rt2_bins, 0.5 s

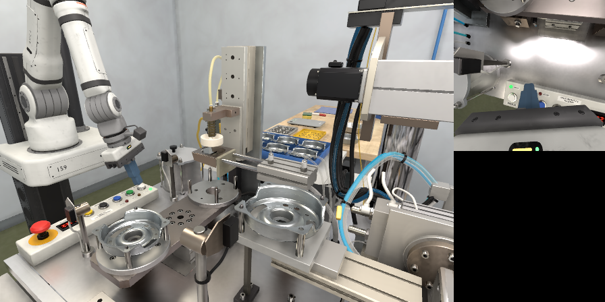R 438 40 974, 16 20 -97, 26 -95 -16, 0. Camera 1045 -386 1316, -53 78 -34, 83 56 0

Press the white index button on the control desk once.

0 88 168 105 131 134 131 254
